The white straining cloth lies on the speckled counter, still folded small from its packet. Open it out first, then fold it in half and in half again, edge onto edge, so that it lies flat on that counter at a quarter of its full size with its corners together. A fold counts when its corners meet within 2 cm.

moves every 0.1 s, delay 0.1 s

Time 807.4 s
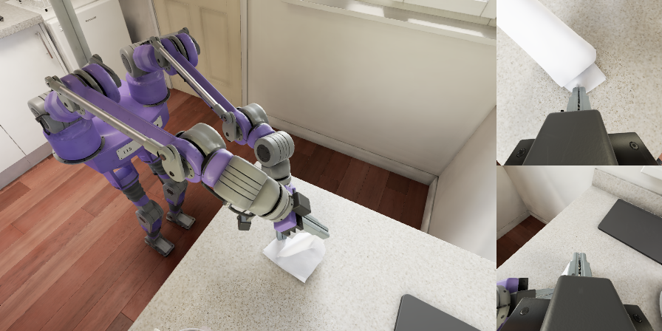C549 R540637325569572500499501400001e411592384 L519672338512590457403501476001e447601444

R493508478500507499500 L491483528501500500500
R492509476499508499500 L490481530
R493510474499508499500 L490481532
R493509475500508499500 L490481533502500501500
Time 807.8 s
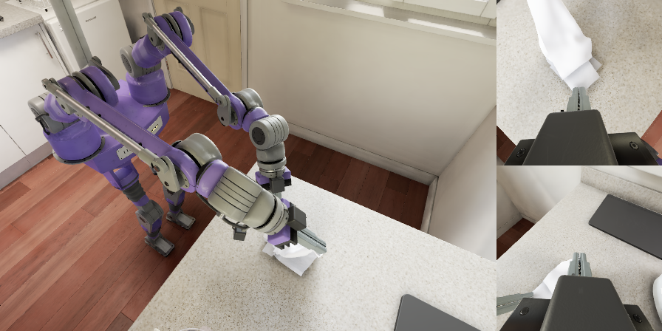C549 R538640316570571493489501401001e410592383 L516666348512590458403501475001e443587451

R492508475500509499500 L492480532
R492505476499509499500 L494478531
R491499480499508499500 L499475528499498499500
R489492484499508498500 L505472524497497499500
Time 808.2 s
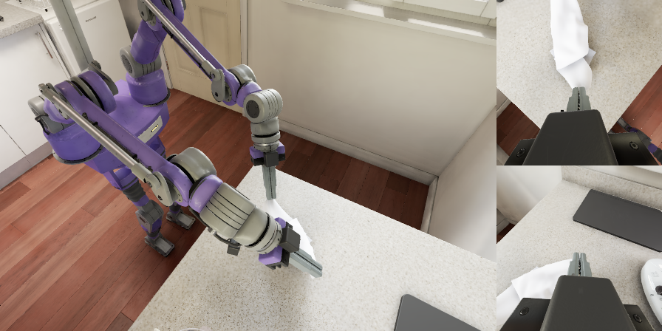C549 R535643305570570484477501403001e409594380 L512657362511591459403501475001e438575461

R488486488499507498500 L512469518495496498500
R488481492499506498500 L517468513493496497500
R489478495499505498500 L520469509492495497500
R489476497499505498500 L521468507491495497500
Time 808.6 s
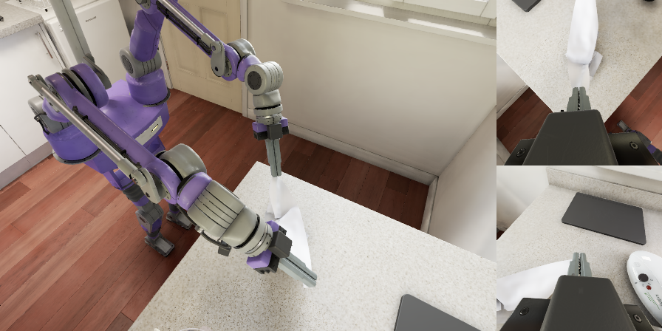C549 R530638300569568476467500405001e406589381 L517645370516587454405502470001e434568469

R489475498499505497500 L522468506492495497500
R490475498500505497500 L522468505492495497500
R492475497499505498500 L523468503492495497500
R494474496499505498500 L524468501492495497500
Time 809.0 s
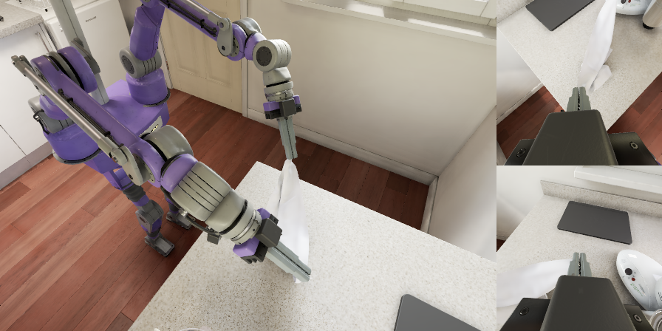C549 R526627299570565471461501408001e402581385 L526631373523580445407502463001e434565473

R496473495498504495500 L526468498490494495500
R497472494496503493500 L527469495489494494500
R499471494496503492500 L527470492489493493500
R501470494496503492500 L527470490489493493500
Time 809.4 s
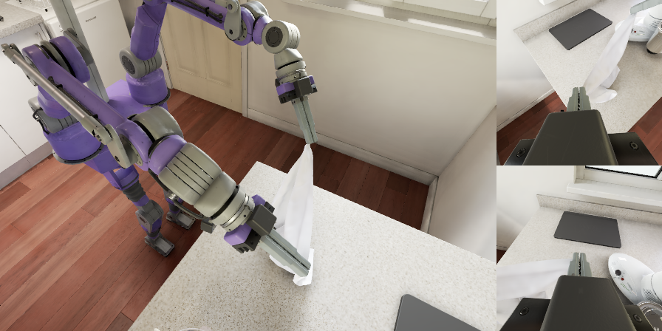C549 R523616297572559464455501411001e398577387 L537618372533571437411502455001e435566475

R502471494496502492500 L527470489489493492500
R503471494495502491500 L527471489489493492500
R504471494495502491500 L527471488489493493500
R504471494496503491500 L527471488488493493500
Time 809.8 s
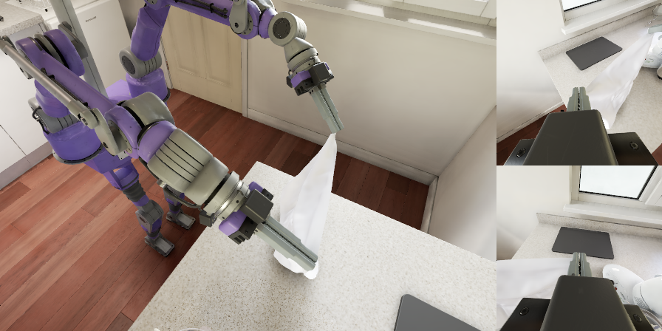C549 R524603294577548459452501412001e396574388 L548605367546556431416503446001e437567473

R506472493495503491500 L527472487487493492500
R509474492495502490500 L528474487487492491500
R513478490495501491500 L530477485489492491500
R518482487495501492500 L531481484491492492500
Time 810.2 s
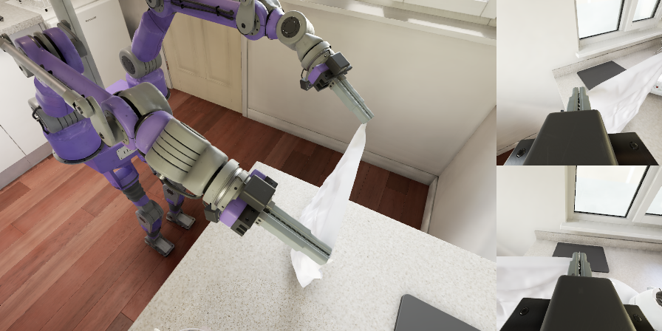C549 R527591291581535453450501414001e397575389 L560593362559538428422501437001e442572470

R522487486495500492500 L530487483492493492500
R523492487496500492500 L528492484492493492500
R519495490496500493500 L523495488493494493500
R514496493497500494500 L517496491495495495500
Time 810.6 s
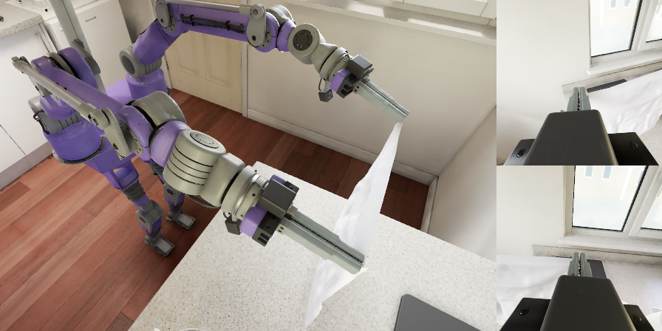C549 R535585286584522451449501414001e403584383 L573587355570522432430502429001e449583462

R507497496 L509497495497497497500
R502499499499500499500
hold
hold
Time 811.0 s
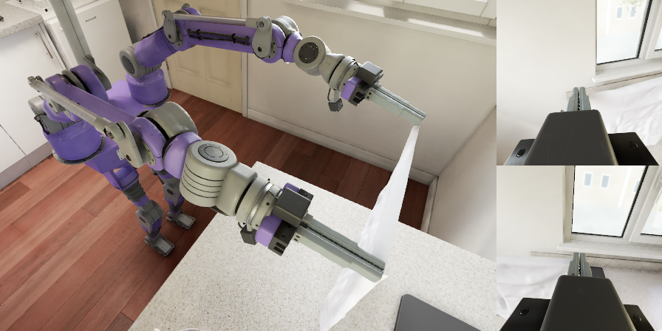C549 R539584284585516450449501414001e406590381 L577586352573515434433501426001e453590459

hold
hold
hold
R500500500
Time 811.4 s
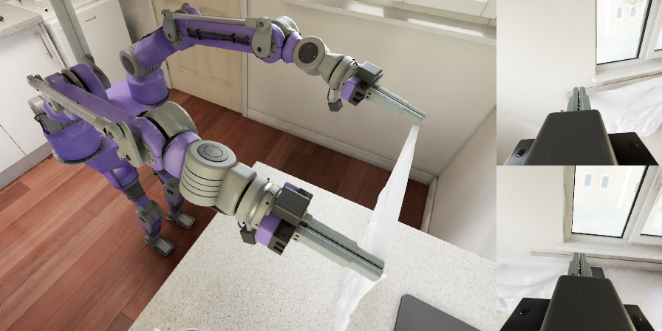C549 R538584284585516450449501414001e406589381 L577586352573515434433501426001e453590459

hold
hold
hold
hold
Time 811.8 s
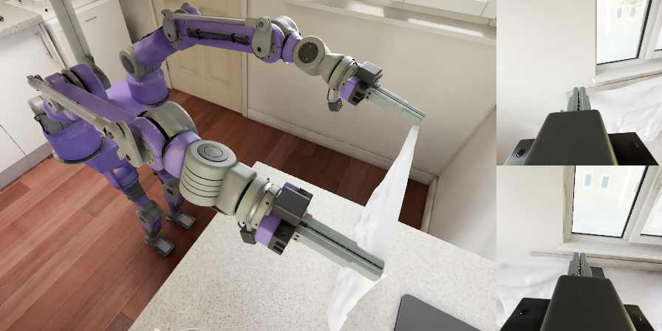C549 R538584284585516450449501414001e406590381 L577586352573515434433501426001e453590459

hold
hold
hold
hold
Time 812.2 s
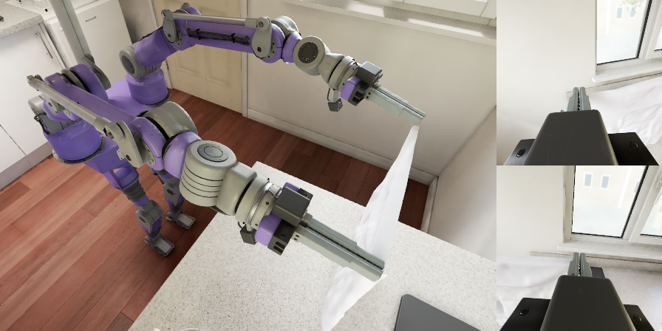C549 R538584284585516450449501414001e406590381 L577586352573515434433501426001e453590459

hold
hold
hold
hold
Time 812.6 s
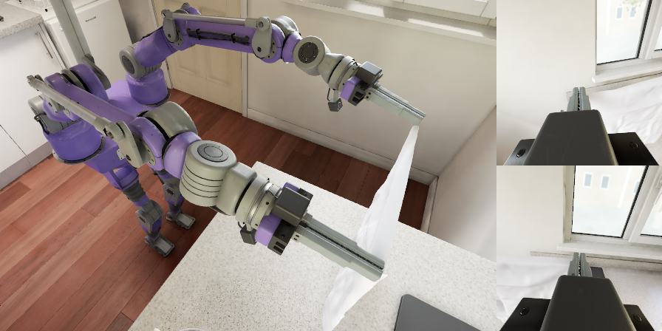C549 R538584284585516450449501414001e406590381 L577586352573515434433501426001e453590459

hold
hold
hold
hold
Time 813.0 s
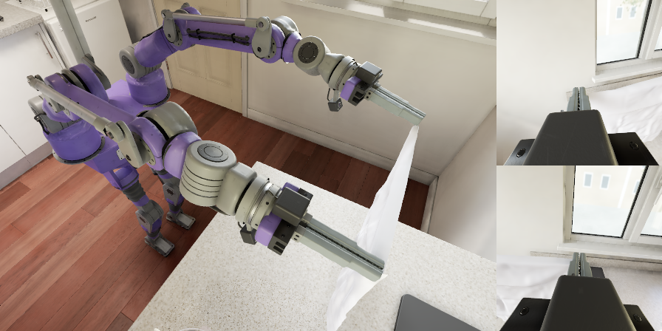C549 R538584284585516450449501414001e406590381 L577586352573515434433501426001e453590459

hold
hold
hold
hold
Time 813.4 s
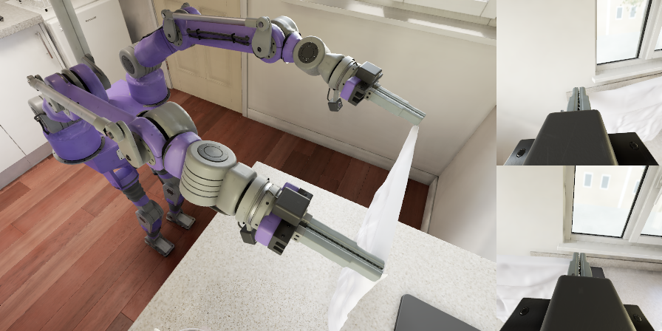C549 R538584284585516450449501414001e406590381 L577586352573515434433501426001e453590459

hold
hold
hold
hold
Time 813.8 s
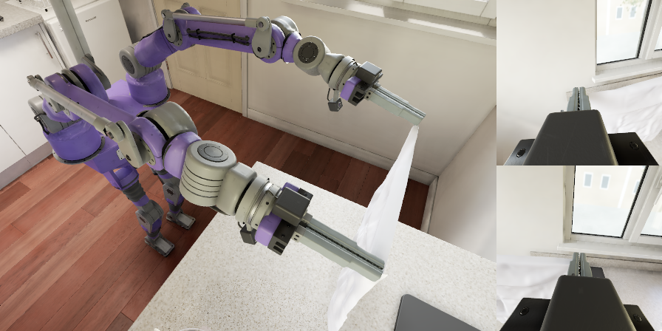C549 R538584284585516450449501414001e406590381 L577586352573515434433501426001e453590459

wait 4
R493507504501500502500 L492507505501500502500
R484516509503500504500 L484515510503500504500
R476521514504500506500 L476519514505500505500
R472524515504500507500 L474522516506500506500
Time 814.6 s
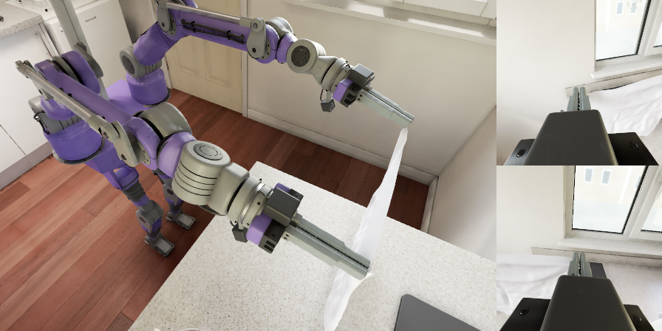C549 R534588286585521451449502414001e403584383 L573590355573520434433501426001e449583461

R472526515505500508500 L474525517506499507500
R472526514505500508500 L475526517506499507500
R472526514504500507500 L474525516506500506500
R472525515504500507500 L474525516505500506500
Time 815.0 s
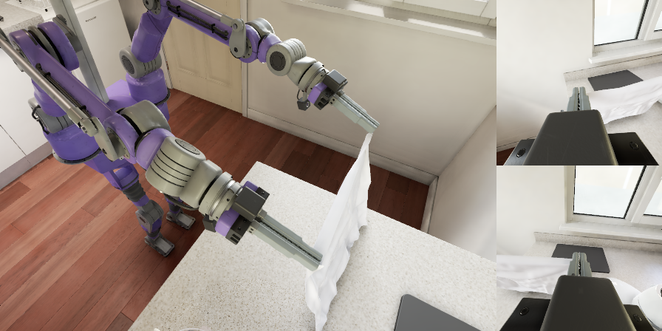C549 R523599293582532452449502414001e394572390 L562601362571531437433501426001e440572468

R474526515504500507500 L474526515505500506500
R475527514504500508500 L475528513506500507500
R476529513505500509500 L476529512507500507500
R477530514505500509500 L476530513507500508500
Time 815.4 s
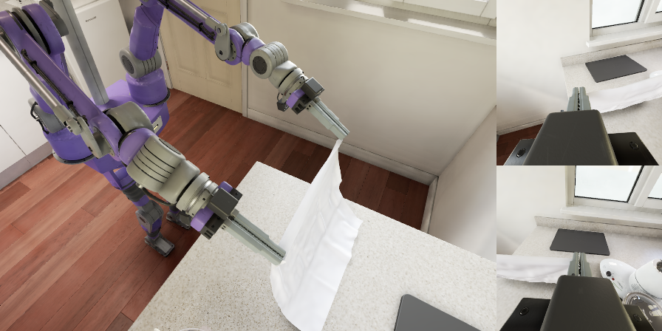C549 R511610299578543455449501414001e387565396 L550612368568542440433501426001e433565473

R477531514505501509500 L476530513507500508500
R476530514505501509500 L477530514507500508500
R477530514505500509500 L477530514507500507500
R477530513505500508500 L477531514506500507500
